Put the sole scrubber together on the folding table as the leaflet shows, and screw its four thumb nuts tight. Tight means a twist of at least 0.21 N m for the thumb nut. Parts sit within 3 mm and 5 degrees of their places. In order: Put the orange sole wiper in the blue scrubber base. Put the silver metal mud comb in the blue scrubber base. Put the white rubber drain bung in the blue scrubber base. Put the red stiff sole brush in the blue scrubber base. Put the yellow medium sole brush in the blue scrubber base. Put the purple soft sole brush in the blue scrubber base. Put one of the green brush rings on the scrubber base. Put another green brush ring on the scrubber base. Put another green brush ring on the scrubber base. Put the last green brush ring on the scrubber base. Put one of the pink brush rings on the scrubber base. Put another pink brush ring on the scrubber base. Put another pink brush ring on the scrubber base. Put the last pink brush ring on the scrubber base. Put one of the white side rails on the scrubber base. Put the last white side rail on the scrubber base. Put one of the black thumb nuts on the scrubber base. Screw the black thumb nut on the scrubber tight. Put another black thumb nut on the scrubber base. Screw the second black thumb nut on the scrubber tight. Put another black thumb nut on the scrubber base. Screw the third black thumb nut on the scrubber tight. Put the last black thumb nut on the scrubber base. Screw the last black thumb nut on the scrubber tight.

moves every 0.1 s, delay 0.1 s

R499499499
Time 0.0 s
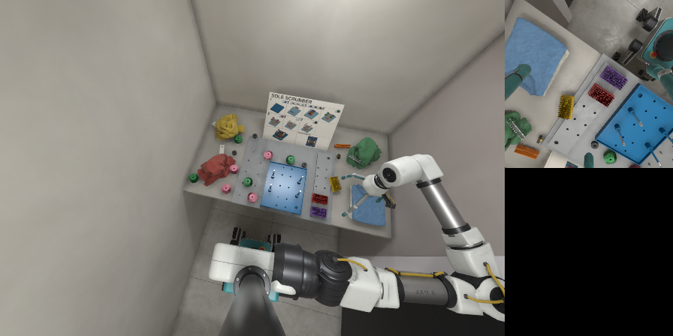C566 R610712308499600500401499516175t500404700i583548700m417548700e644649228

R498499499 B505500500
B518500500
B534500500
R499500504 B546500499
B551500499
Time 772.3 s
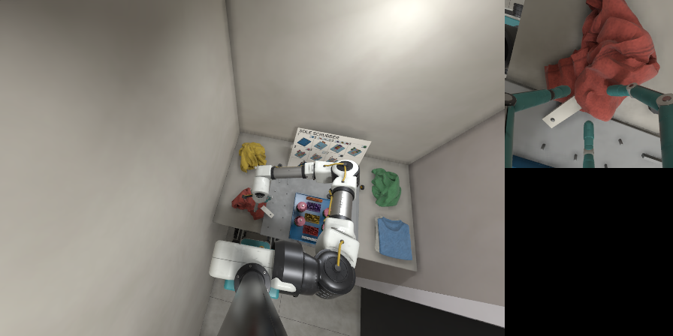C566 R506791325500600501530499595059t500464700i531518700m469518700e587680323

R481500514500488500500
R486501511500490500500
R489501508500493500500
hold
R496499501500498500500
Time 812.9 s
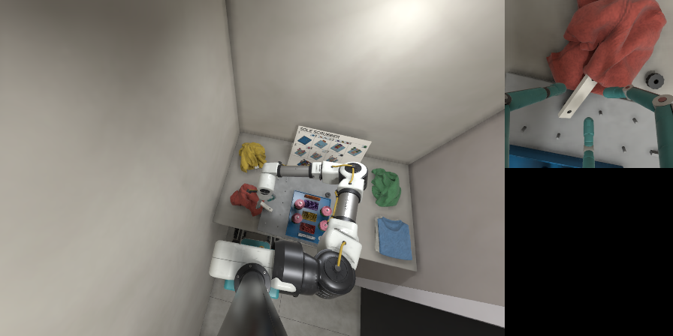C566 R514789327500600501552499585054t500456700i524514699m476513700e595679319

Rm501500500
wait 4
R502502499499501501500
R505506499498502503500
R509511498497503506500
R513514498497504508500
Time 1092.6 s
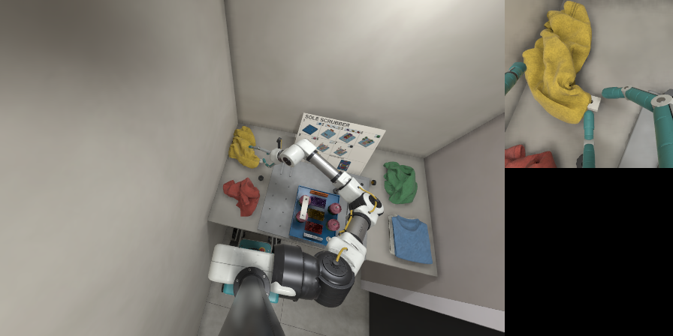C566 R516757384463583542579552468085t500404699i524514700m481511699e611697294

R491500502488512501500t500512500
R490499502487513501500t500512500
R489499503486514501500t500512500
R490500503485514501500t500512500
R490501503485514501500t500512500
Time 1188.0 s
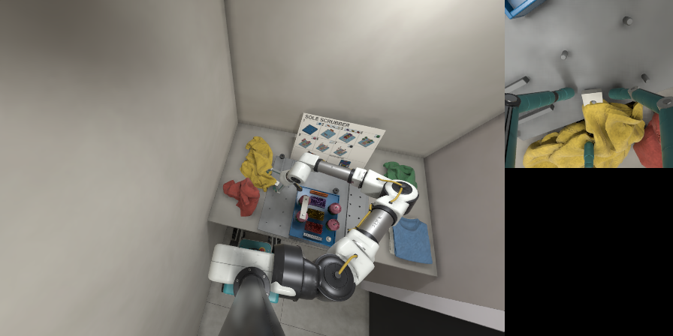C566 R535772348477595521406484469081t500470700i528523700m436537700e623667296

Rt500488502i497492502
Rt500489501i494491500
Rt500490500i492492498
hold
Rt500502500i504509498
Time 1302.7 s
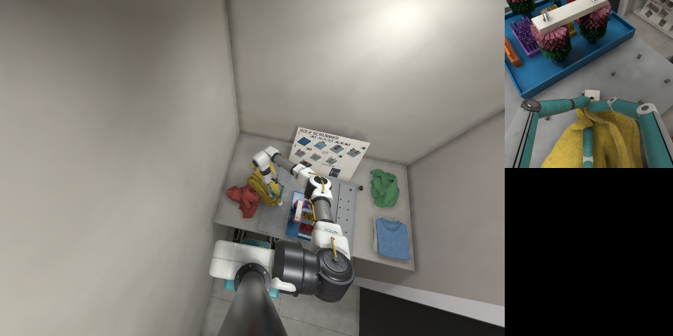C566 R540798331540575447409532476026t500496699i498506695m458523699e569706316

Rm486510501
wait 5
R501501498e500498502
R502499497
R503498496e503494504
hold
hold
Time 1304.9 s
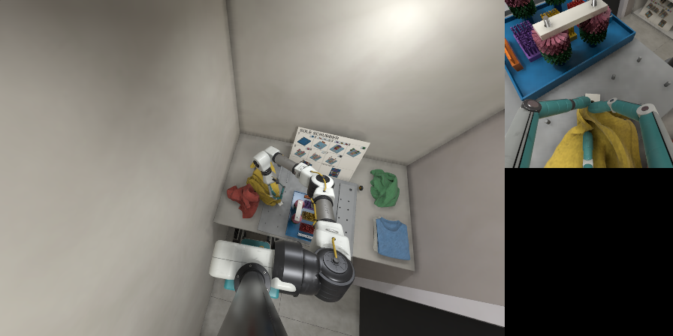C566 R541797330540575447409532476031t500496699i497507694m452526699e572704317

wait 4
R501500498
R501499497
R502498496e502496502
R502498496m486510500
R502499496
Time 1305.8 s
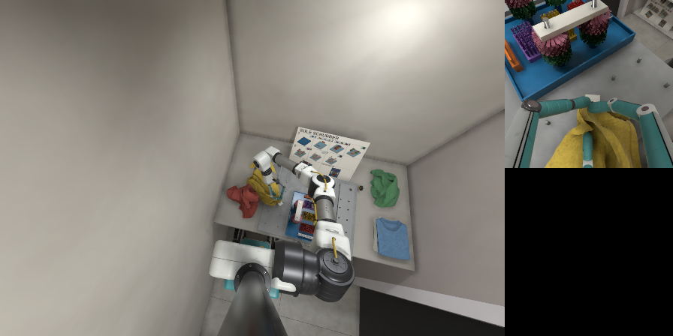C566 R542796330540575448409532476033t500496699i497507694m449527699e573703317

R501500497
Rm488509500
hold
hold
hold
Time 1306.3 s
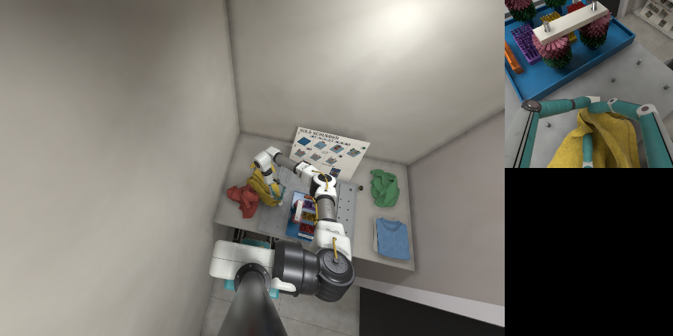C566 R542796329540575448408532476034t500497698i497507694m448528699e574702317

hold
hold
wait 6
Rm487510500
hold
hold
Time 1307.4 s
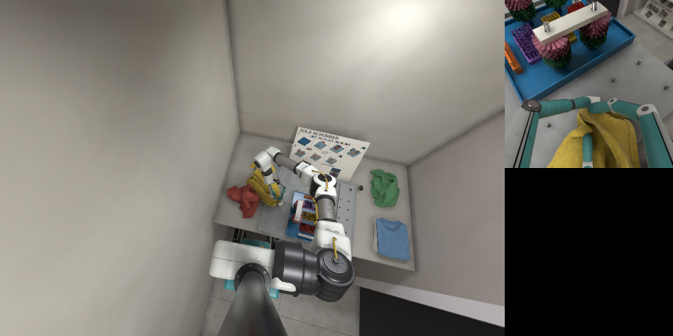C566 R542796329540575448408532476035t500497698i497507694m447528700e574702317

hold
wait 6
R501500498e498497503
R502499497
R502497496m487510500e502492504
R502497495m487510500
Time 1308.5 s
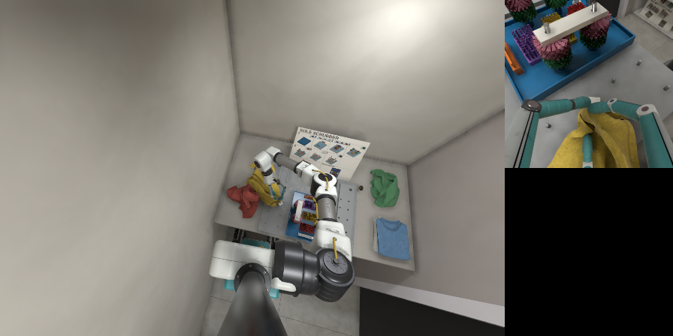C566 R543795329540575448408532476036t500497698i497507694m446529700e575701318

Rm487510499
Rm487510499
hold
hold
Rm495507500
Rm489510500
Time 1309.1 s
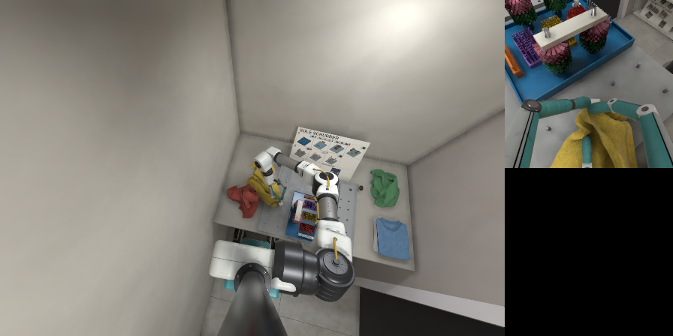C566 R543794328540575448409532476038t500497698i497507694m443529700e575699318

hold
hold
Rm488511499
Rm487511499
hold
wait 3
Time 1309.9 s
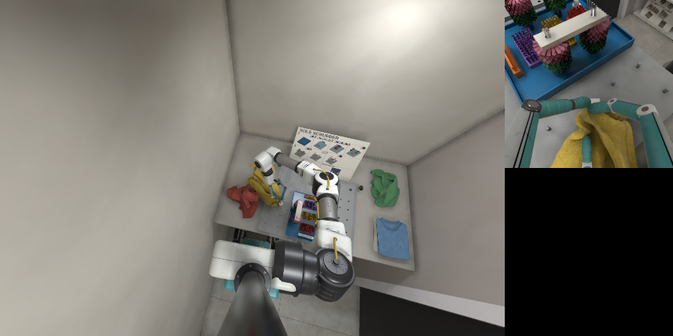C566 R543794328540575448408532476038t500497698i496507694m443529701e575699318

hold
R501500498
R502499496
R503498495
R503498495m487511499
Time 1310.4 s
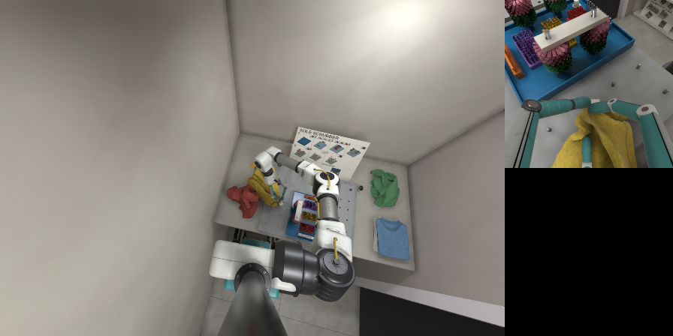C566 R544794328540575448408533476039t500497698i496507694m441530701e577699318

Rm488511499
Rm489509499
Rm490507499
hold
hold
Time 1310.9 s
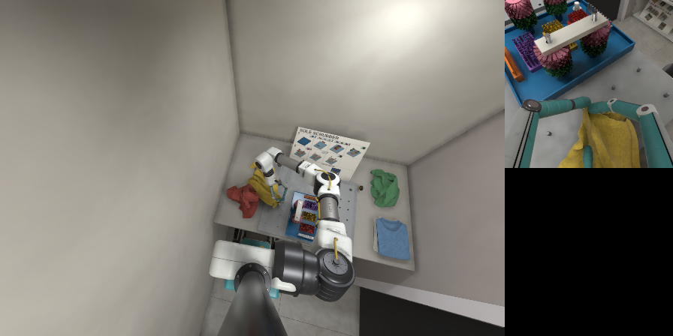C566 R544794327541574447409533476051t500497698i496507694m427541701e577699318

hold
hold
hold
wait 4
R499497499501499502500
R498494499503499504500
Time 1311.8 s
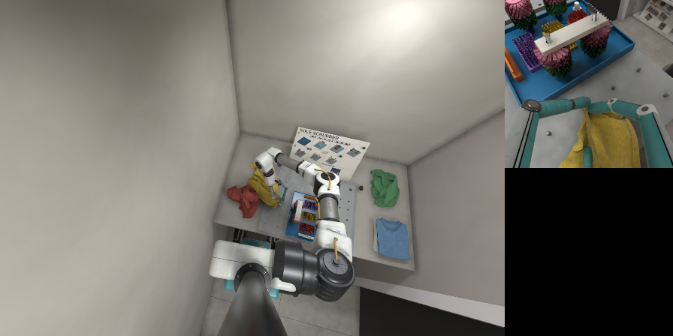C566 R544794327541574447409533476051t500497698i496507694m426541701e577699318

R498491500506498506500
R498488500508498508500
R498486501510497510500
R497484501511497511500m499502499
R497484501511496512500
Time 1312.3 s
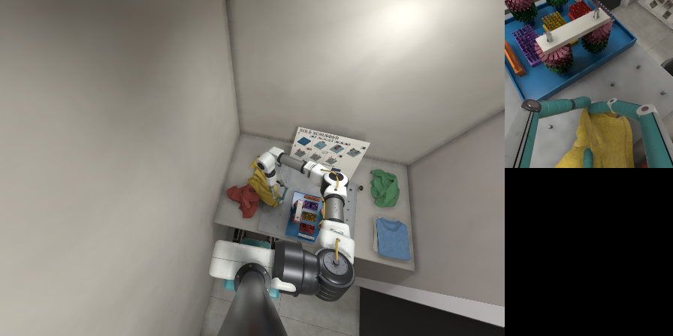C566 R543791327535582455407527476054t500497698i496507694m423543700e585696316

R497483502511496512500e534483490
R497483502511496512500
R497483502511496512500
R498484501511496513500
R498485502510496513500
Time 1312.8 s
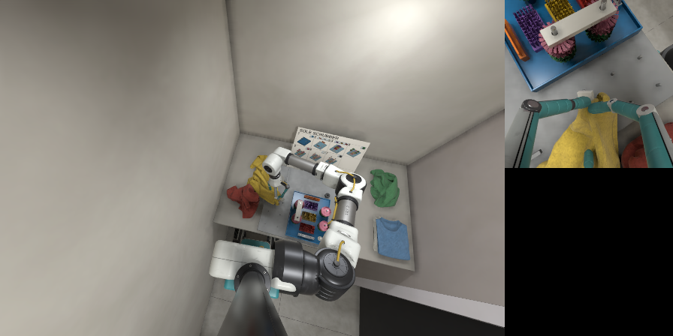C566 R541786330521594472405514473054t500497698i496507694m422545700e601690311

R498486501509495514500
R498487502508494514500
R498488502507493515500
R498490502506492515500
R498490503506492515500
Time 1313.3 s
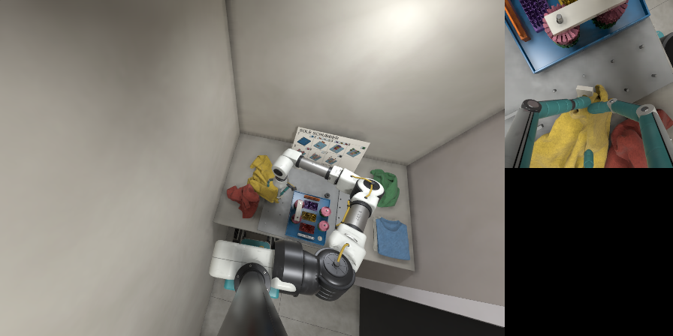C566 R540781332504599485406499466054t500497698i496507694m422545700e613687302

R498490502506492515500
R498489503506492515500
R498489503506492515500
R498490503506493514500
R498490503506493514500
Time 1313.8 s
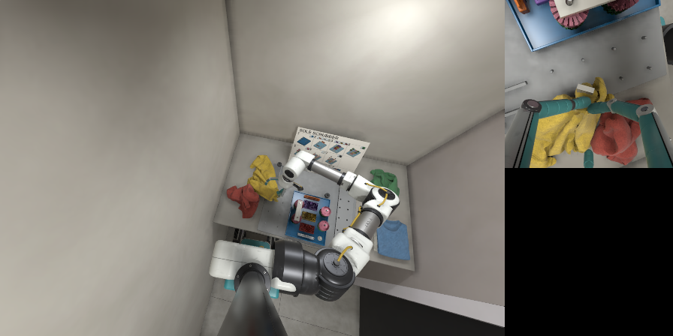C566 R538778334485599492412483455054t500497698i496507694m422545700e621685293

R499490503506493515500
R499490503505492515500
R498490503505492515500
R498490503506492515500
R498490504506492515500
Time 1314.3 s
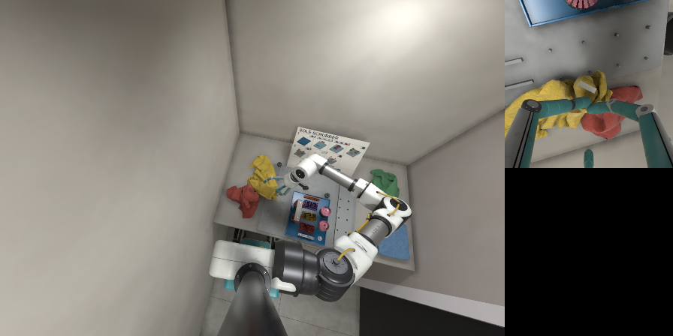C566 R536775336468595496421471446054t500497698i495506694m422545700e626685285

R498490504506492515500
R497490504506492515500
R497491504506493515500
R497491503506493515500
R498491503506493515500
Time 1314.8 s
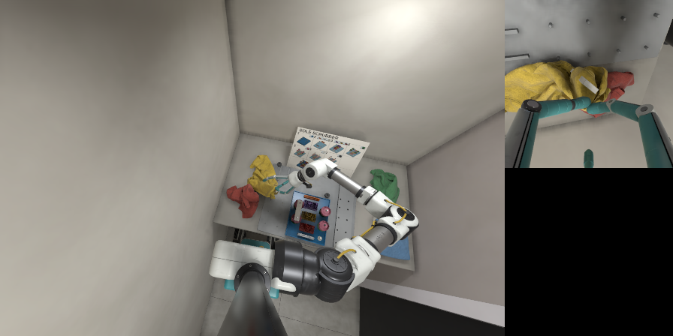C566 R534770338447585499437460434054t500497698i495506694m422545700e631687276

R498492503506493514500
R497493503506494512500
R497494503505495510500
R498494502504496509500
R499495501503497507500
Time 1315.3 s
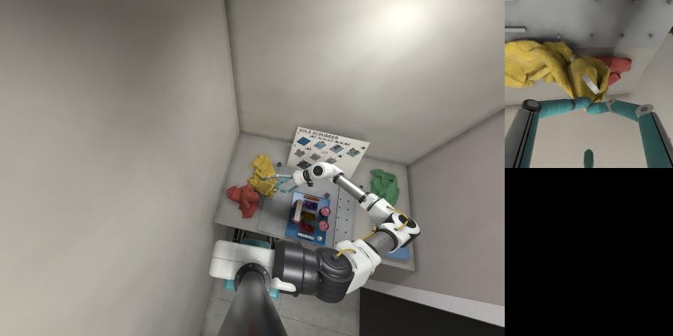C566 R532767340433575500450456425054t500497698i495506694m422545700e631690271

R499496501502497505500
R498497500501498503500
R498498500
hold
hold
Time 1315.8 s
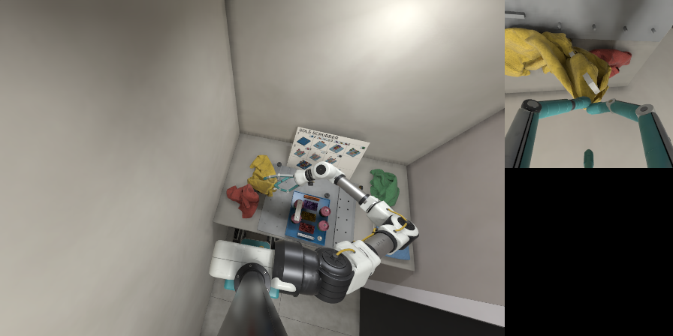C566 R532766341429571499455454423054t500497698i495506693m422545700e631691270

hold
hold
hold
hold
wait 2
R497498503
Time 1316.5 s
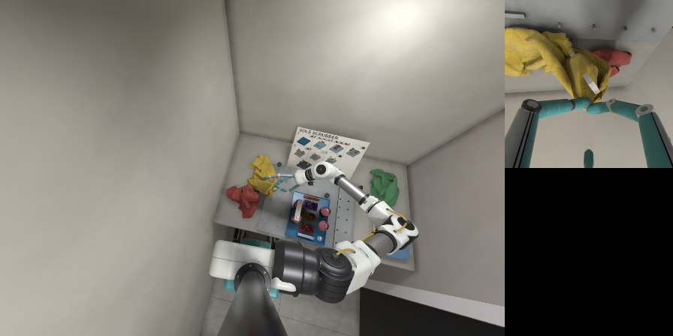C566 R532766341429570499455454423054t500497698i495506693m422545700e631691270

R496497507500501500500
R493495514499502500500
R492494518498502500500
R491493522497502500500
R491493525497503500500
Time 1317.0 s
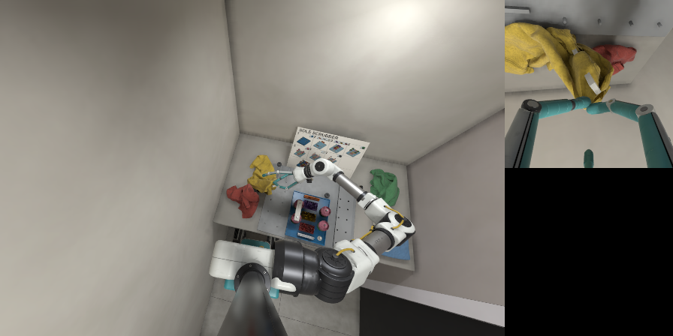C566 R530765346429570499454453425054t500497698i495506693m422545700e628692275

R491492527497503500500
R491492527497503499500
R492494527498503499500
R492496527498503500500
R493499527498503500500e487501521
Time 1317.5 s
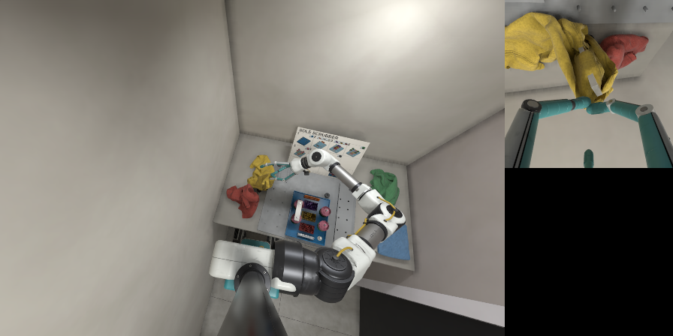C566 R527763357429571499451450429054t500497698i495506693m422545700e623693283

R493500528498503500500
R494501528
R494501528499502499500
R493501528498502500500
R493502528498503500500
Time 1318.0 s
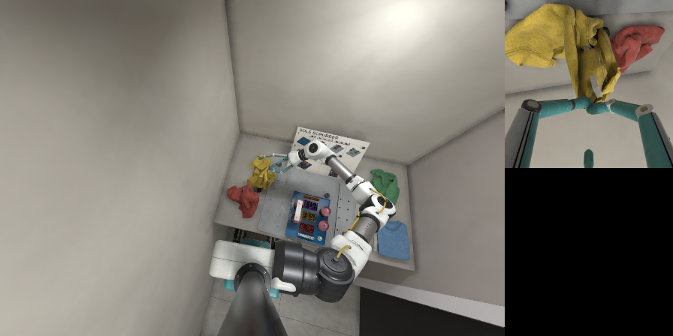C566 R525763369429570499449448432054t500497698i495506693m422545700e617694292

R493502528498503500500
R493503527499503499500
R493507525499502498500
R492513522499502498500
R492518517499501497500
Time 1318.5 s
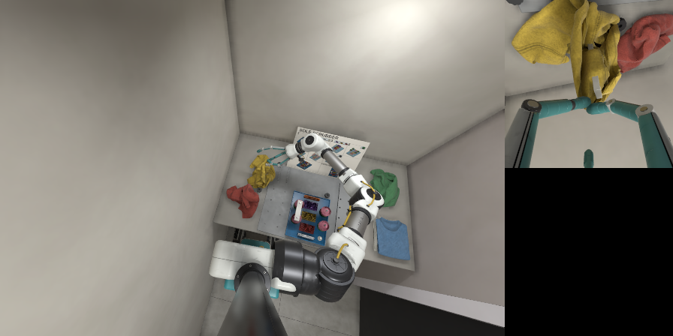C566 R523766380430571499447446435054t500497698i495506693m422545700e609695300

R491522512500501496500
R489523509501500496500
R486523507501500495500
R481519505500500495500
R476514504500501495500
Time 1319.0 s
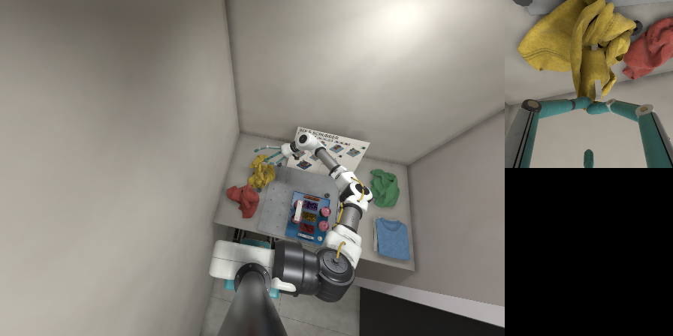C566 R519775384433574499444449435054t500497698i495506693m422545700e601698305

R473509502500501495500
R471507501501500495500
R471508500501500495500
R471510499500500495500
R473510499500500495500
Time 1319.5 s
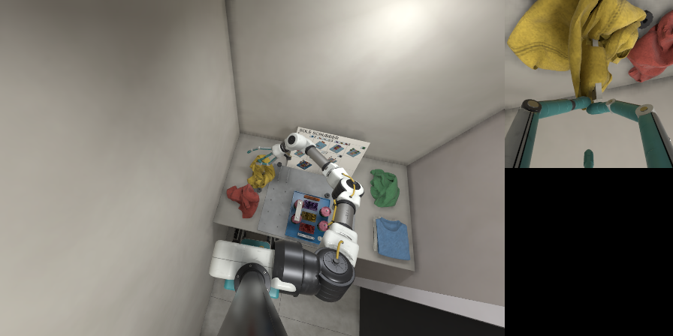C566 R509780385438579500440453435054t500497698i495506693m422545700e594698310

R476510498500500495500
R479509498500500495500
R483508498
R487506498500500497500
R491505498
